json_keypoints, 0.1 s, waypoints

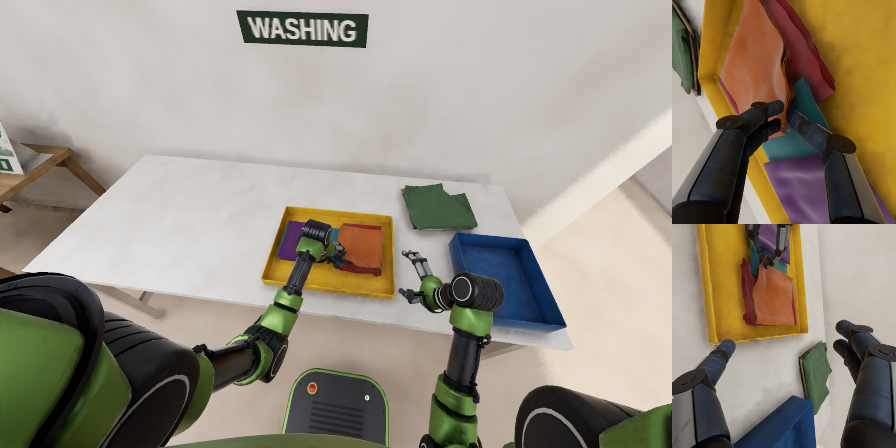R 449 -157 211, 71 44 -55, 61 0 79, 111, tips 0 -64 145, 12 64 147, -12 63 146. L 576 64 64, 45 -45 -77, -54 54 -64, 1, tips 0 11 147, 12 -8 148, -12 -7 148. Base. Head 8 52. Camera 107 10 861, 61 9 -79, 14 -99 0
{"right": {"points": [363.6, -210.1, 276.4, 409.0, -157.1, 159.0, 488.6, -156.7, 262.5], "thumb": [0.0, -64.2, 145.4], "index": [11.5, 63.6, 146.6], "middle": [-11.5, 63.3, 146.4]}, "left": {"points": [521.2, 117.9, 156.1, 569.8, 69.6, 57.1, 581.3, 58.0, 70.6], "thumb": [0.0, 10.6, 146.7], "index": [11.5, -8.2, 148.3], "middle": [-11.5, -7.1, 148.3]}, "base": [0.0, 0.0, 0.000], "head": [0.140, 0.907]}

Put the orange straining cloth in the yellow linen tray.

{"right": {"points": [364.1, -208.9, 277.0, 408.5, -156.3, 159.2, 489.0, -156.4, 261.1], "thumb": [0.0, -63.9, 145.0], "index": [11.5, 63.4, 146.1], "middle": [-11.5, 63.4, 146.3]}, "left": {"points": [520.8, 118.6, 165.7, 568.9, 69.3, 66.8, 579.8, 58.0, 79.9], "thumb": [0.0, -7.0, 139.0], "index": [11.5, 6.6, 141.5], "middle": [-11.5, 7.6, 141.4]}, "base": [0.0, -0.4, 0.000], "head": [0.145, 0.906]}
